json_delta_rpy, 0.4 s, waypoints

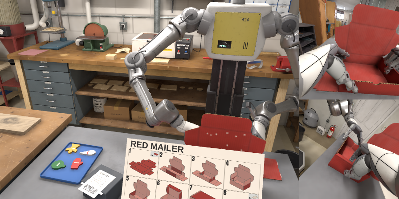R 542 -112 885, 1 20 -98, 0 98 20, 9, tips 16 33 134, 17 70 135, 7 47 78, -11 43 72. L 523 69 906, 32 -64 -69, -94 -32 -14, 104, tips 9 10 133, 25 -111 135, 6 -112 135, -11 -114 131. Base. Camera 1480 -56 1568, -86 -26 -43, -28 96 -1

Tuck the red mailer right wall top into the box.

{"right": {"position": {"x": -1.7, "y": -0.4, "z": -14.9}, "rotation": {"roll": -0.2, "pitch": 0.3, "yaw": 0.0}, "grip": 0.01, "thumb": {"thumb_x": 0.3, "thumb_y": 3.6, "thumb_z": 0.1}, "index": {"index_x": 0.5, "index_y": -7.9, "index_z": 0.1}, "middle": {"middle_x": -0.1, "middle_y": 0.0, "middle_z": 2.2}, "ring": {"ring_x": 0.0, "ring_y": 0.0, "ring_z": 0.1}}, "left": {"position": {"x": -0.6, "y": -1.0, "z": -4.9}, "rotation": {"roll": -0.6, "pitch": 1.3, "yaw": -0.1}, "thumb": {"thumb_x": 0.3, "thumb_y": -0.2, "thumb_z": 0.0}, "index": {"index_x": 0.1, "index_y": -1.2, "index_z": -0.2}, "middle": {"middle_x": -5.0, "middle_y": 1.7, "middle_z": 0.8}, "ring": {"ring_x": 2.1, "ring_y": 6.1, "ring_z": 1.7}}}
